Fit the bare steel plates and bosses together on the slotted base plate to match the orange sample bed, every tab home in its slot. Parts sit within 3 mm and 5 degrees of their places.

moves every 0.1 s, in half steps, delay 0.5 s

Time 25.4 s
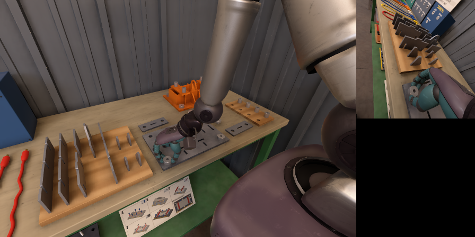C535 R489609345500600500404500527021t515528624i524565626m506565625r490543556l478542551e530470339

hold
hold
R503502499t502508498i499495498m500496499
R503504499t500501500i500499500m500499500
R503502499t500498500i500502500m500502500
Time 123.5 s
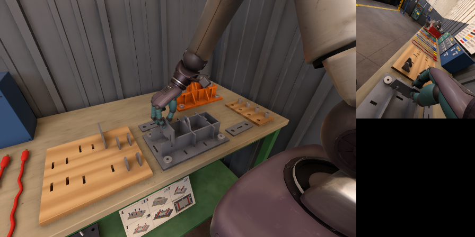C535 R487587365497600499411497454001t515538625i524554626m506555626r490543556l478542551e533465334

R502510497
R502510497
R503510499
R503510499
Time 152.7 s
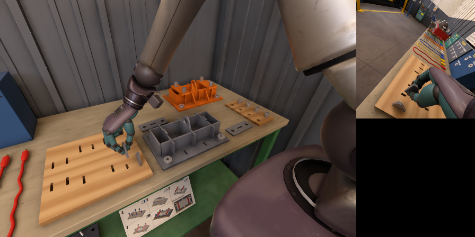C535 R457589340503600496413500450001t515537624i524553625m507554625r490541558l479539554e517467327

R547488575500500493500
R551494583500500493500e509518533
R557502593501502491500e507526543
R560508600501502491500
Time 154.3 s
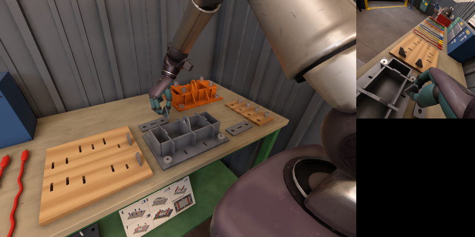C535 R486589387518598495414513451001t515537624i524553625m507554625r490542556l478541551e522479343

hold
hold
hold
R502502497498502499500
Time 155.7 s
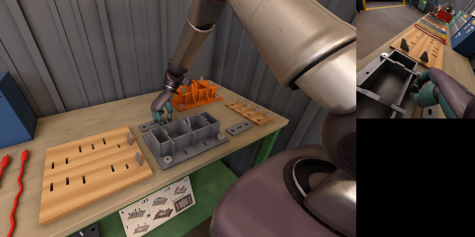C535 R486602387520597490413513453001t515537624i524553625m507554625r490542556l478541551e520488349

R494500494497500505500
R497500498496500511500
R500500500494500518500
R507500504493502524500
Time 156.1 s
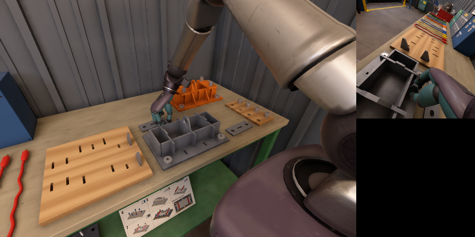C535 R486604386521597489413513453001t515537624i524553625m507554625r490543556l478541551e519489349

R512500507496502528500
R515502506499502525500
R513504501504500521500
R511504497510500515500
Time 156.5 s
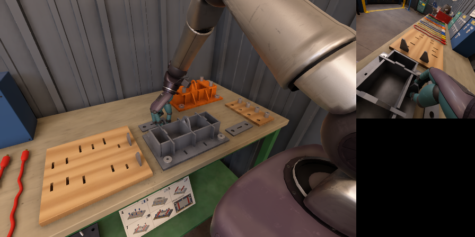C535 R485604386518598488413510453001t515537624i524553625m506553625r490543556l478541551e520489350

R510506494510500510500e526490503
R508506493510500506500
R508508493508500502500
R505504496507500500500
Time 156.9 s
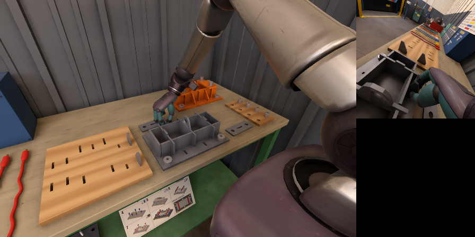C535 R486604387503599485412496453001t516537624i524554625m506553625r490543556l478541551e527491354

hold
hold
hold
R504502498t501509497i498495498m499495497
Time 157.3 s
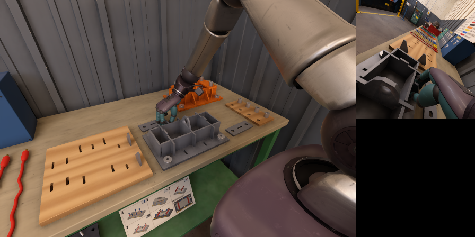C535 R487605386496599491412492453001t516537624i524554625m507553625r490543556l478541551e531489355

Rt500502500i500499500m500499500
R504500498t500499500i500502500m500502500
R501496498t500497500i500504500m500504500
R501482498t500494500i501508500m500508500r500500501l500500501
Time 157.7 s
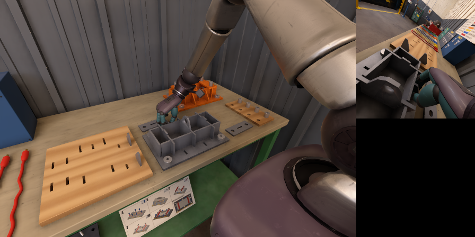C535 R487606386496600494412494453001t516537624i524554625m506553625r490543556l478541551e531488354

R501464498t500494500i500507500m500507500r500498504
R501444498t500498500r500499504l501498505
R501430498t500499500i499502500m500502500r500498506l501499503
R494432494l501498504
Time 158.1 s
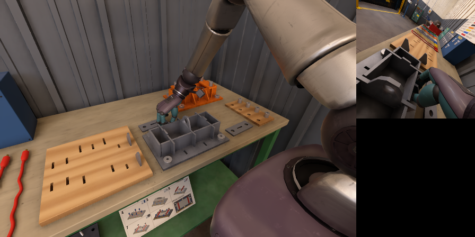C535 R488606386496600494412494452003t515536625i524554626m506554625r490543556l478541551e531488354

R483442490m500501500r500500503l501498503
R464456479499500497500r500500502e489476475
R446468469r500500502l500500502
R427478458500498496500r500500502
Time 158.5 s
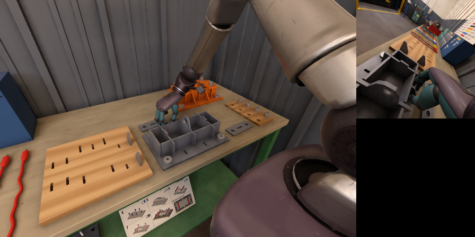C535 R488601386496600494412494453017t515530624i524562625m506562625r490541559l478541553e532485352

R412486452502498497500r500500502
R401494447503498495500l500501501
R397498443503498495500
R402500446e451506476
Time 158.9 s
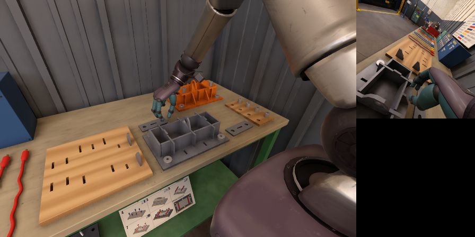C535 R485590385497600494412494453017t515530624i524563625m506563625r490541564l479538558e531478347

R415500451502498497500e457508482
R438500464
R457500475
R477500487500500500500
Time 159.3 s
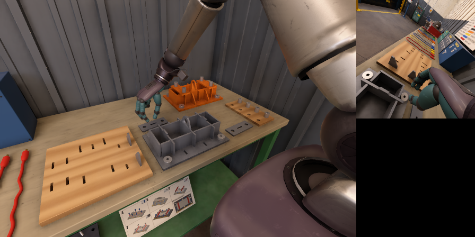C535 R470588377499600494412497452018t515530624i524563625m506563625r490540566l478539559e524476341

hold
hold
R503498499500500500500
hold
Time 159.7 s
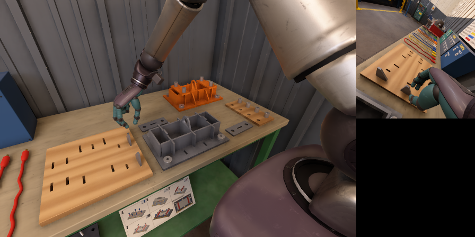C535 R454588368502600495413500450018t515530624i524563625m506563625r490540566l478539560e516477337

R503502499
R503518499
R503540499t500501500i500499500m500499500
R503558499t500505499i500498499m500498499r500500499l501500499
R504568498t500503500i500497500m500497500r500500499l501500500
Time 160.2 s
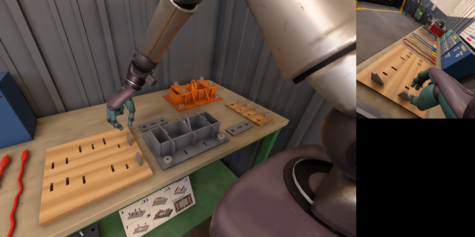C535 R451588367503600495413500450018t515530624i524563625m506563625r490540566l478539560e514477336

R503560499t500504499i500498500m500498500
R503546499t500503500i500497500m500497500r500500501
R503526499t500503500i500495500m500496500
Rm500496500
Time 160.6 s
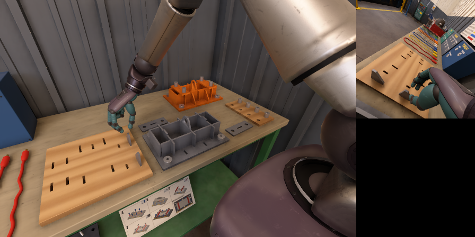C535 R451593367503600495413500450017t515531624i524562625m506563625r490540566l478539560e513479337

Rt500503500i500496500m500496500
Rt500503500i500495500m500496500
Rt500499500i500499500m500496500
Rt500502499i499499499m500500499
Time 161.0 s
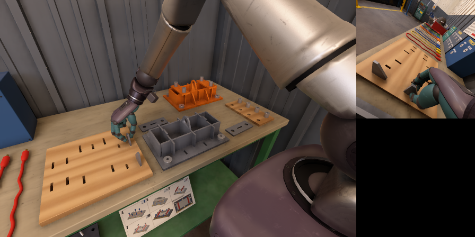C535 R451603367503600495413500450009t515535624i524559625m506559625r490540566l479539560e511485341

Rt501509497i499497498m500498498r500500498l500500499
R503496499t501514495i499495498m500497498r500500497l500500497
R503484499t501514495i499494498m499495498r500500497
R503468499t501513496i498493498m499494498r500500497l501500497e510482494
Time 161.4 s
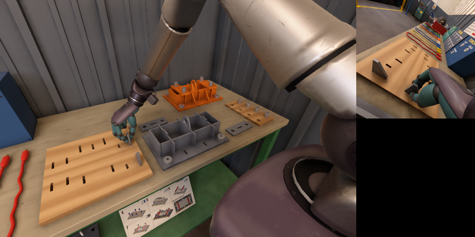C535 R451604367503600495413500450003t515536625i524555626m506555625r490540566l479539560e510486342

R507452500500506500500m499494497r500500497
R513442498500512500500r500500497l501501498
R523436500500524500500r500500497l500500498
R533438498499538497500
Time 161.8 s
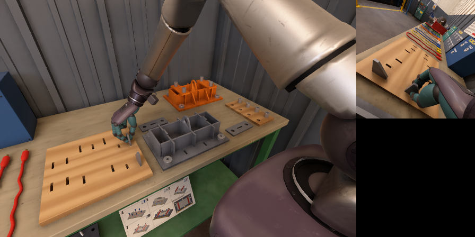C535 R451604367503600495413500450002t515538624i524555625m507555625r490540564l479539558e510486342

R548444500499554497500r500501497l500500498
R560450500499568497500
R570458499498578496500
R574464499498586496500r500501498l500501499e554436446
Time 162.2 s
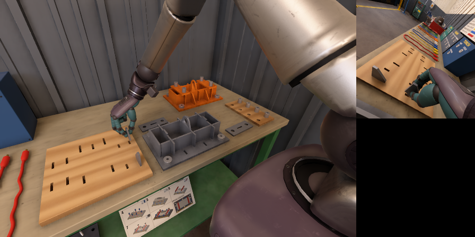C535 R452596366503600495411500454001t515538624i523554626m506555625r490540561l479540555e513481339

R577472498498588496500
R579478499498590496500
R580482498498590496500r499502499l500501499
R579486499496590495500
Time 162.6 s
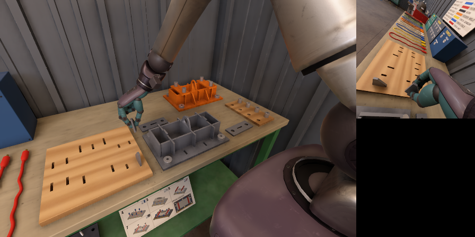C535 R460586367502600494401501487001t515538624i523554626m506555625r490541558l479540553e520469332

R577488498495588497500
R575490497497584498500
R576492496497584498500
R576492496497586498500
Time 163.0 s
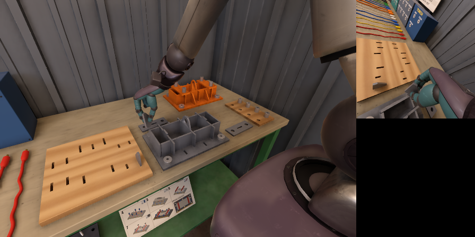C535 R473581366500600491409504541001t515538624i523554626m506555625r490542556l478541552e529458322

R575492497496590500500
R577490498497592501500
R579492499497592501500
R579492499497590501500
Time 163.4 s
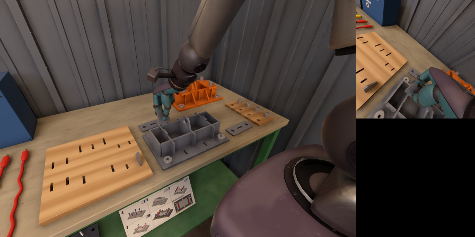C535 R487579366496599489443507582001t515538624i523554626m506555625r490543556l478542551e533453313

R578498501499590502500
R576502500499590502500
R574508499499588502500
R573514498498586503500
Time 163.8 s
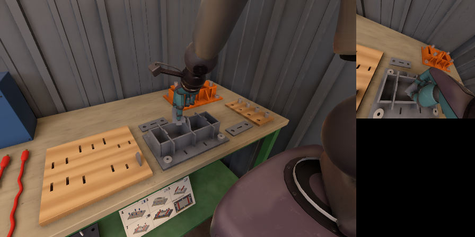C535 R500578366490599490495509599001t515538624i523554626m506555625r490543556l478542551e525451299

R565524499499576502500
R557534498501564503500
R539544500502546501500
R526554499500530500500
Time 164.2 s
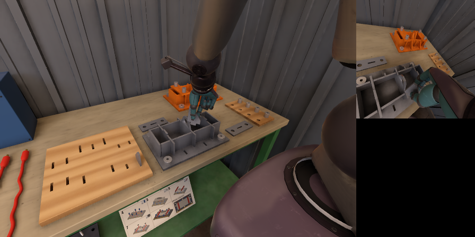C535 R514578366484599496548511587001t515538624i523554626m506555625r490543556l478542551e519452292

R513562501
R507570500
R504562500
R503550499
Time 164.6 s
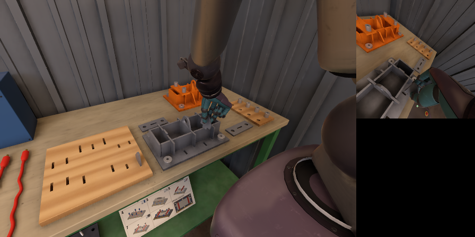C535 R524583366482598503581513557001t515538624i523554626m506555625r490543556l478542551e512456294

R503530499501500503500
hold
Rt500512496i499493497m500495498
hold
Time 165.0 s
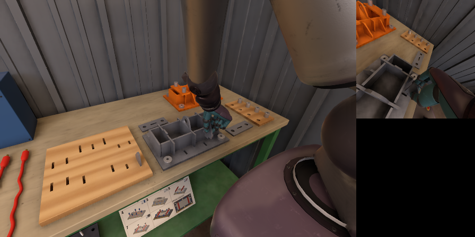C535 R527595366483598504586513549001t515538624i523554626m506555625r490543556l478542551e502465301

hold
R501500498502500501500
R501504498506500501500
R500508500512498503500
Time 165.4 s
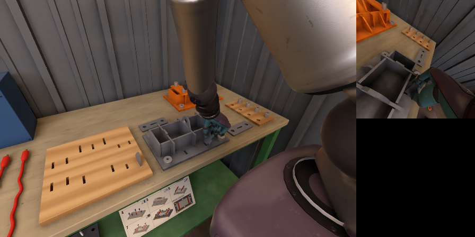C535 R527600366482598505586513549001t515538624i523554626m506555625r490543556l478542551e497470305

R500510500514498504500
R501510503511500504500
R501510503507502504500
R502510504
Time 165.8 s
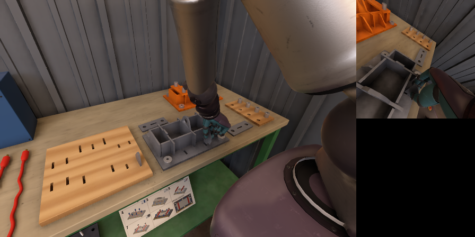C535 R527600366482598505586513549001t514538624i524554625m506555625r490543556l478542551e497470305

R503508502
R508504502
R510500503
R510500503
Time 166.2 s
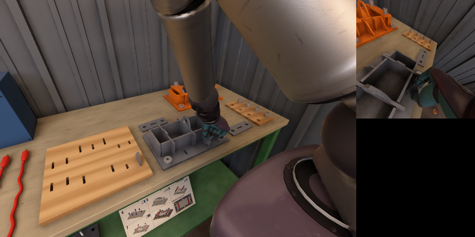C535 R526602366480597512586511550001t514538624i524554625m506555625r490543556l478542551e492475302

R510500503501500498500
R508500502504500493500
R504500498505500487500
R497500494507500481500
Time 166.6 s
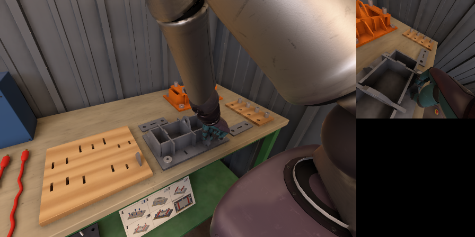C535 R526604367479597513586512550001t514538624i524554625m506555625r490543556l478542551e490477303

R493500492505502475500
R492502491504502472500
R490502494500502477500
R492504498494500483500e491514492
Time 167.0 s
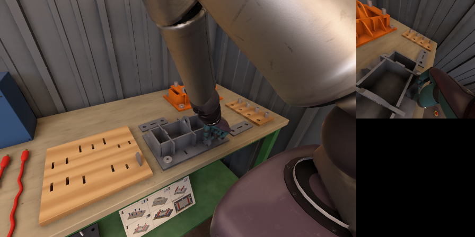C535 R528604368482597514586509550001t514538624i524554625m506555625r490543556l478542551e489478303

R493506500491500488500e503500515
R495508504489500491500t502512496m500494497
R495508504490500497500
R498508503491498499500
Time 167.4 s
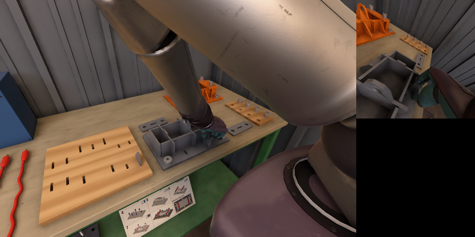C535 R526604366496598517587495550001t515538624i524554625m506555625r490543556l478542551e482486293

hold
R500502500
hold
hold
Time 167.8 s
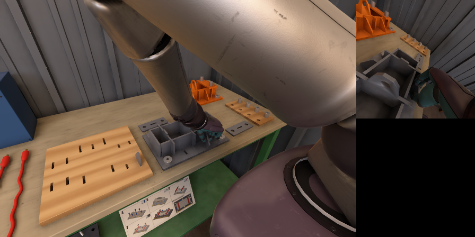C535 R525605367504599512586491550001t515538624i524554625m507555625r490543556l478542551e481487293

R503498499
hold
hold
hold
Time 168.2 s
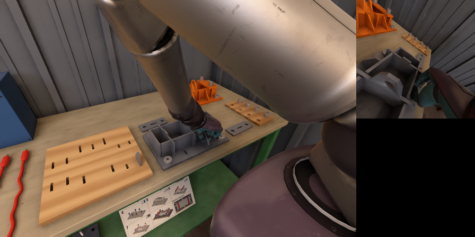C535 R525606367504600509586492551001t516538624i524554625m507555625r490543556l478542551e482486296

R501500498t500510497i499495498m499495498
R501502498500502500500t500504499i500498499m500498499
Rt500499500i500501500m500501500
R501496498t500497500i500503500m500503500
R503482499t500495500i500505500m500505500
R503462499t500494500i500507500m500506500r500499502l500499501
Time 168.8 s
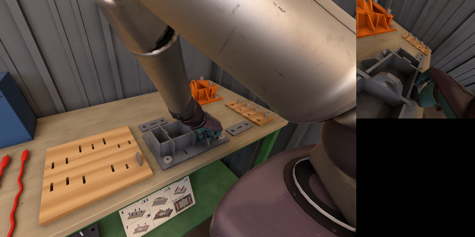C535 R525606367504600509586492551001t516538624i524554625m507555625r490543556l478542551e482486296

R503442499499498502500t500496500i500505500r500498506l501498505
R499428497499494502500i500503500m500503500r500499504l500499504
R490434494499480502500t500499500r500497504l501498504
R476448489500462500500r500498504l501498503
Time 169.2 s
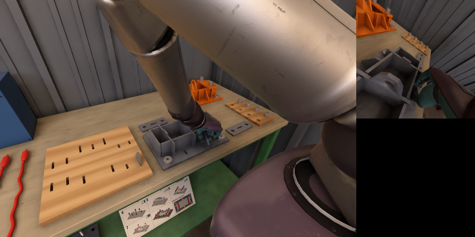C535 R525606367504600509586492550005t515536624i524556625m507556625r490543556l478542551e482486296

R465466484500444500500l501499503
R458476480499432502500
R456484479499426502500r500500502
R455488478499424502500l500500501
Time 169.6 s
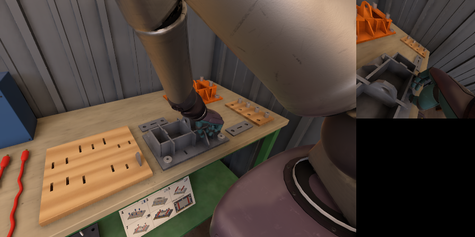C535 R524597367503600508586493551016t515531624i524562625m507562625r490541560l478540555e487478293

R452492479499426502500r500501501
R452494479499426502500r500501501
R454496480499426502500e483524462
R454496480499424502500e478530471
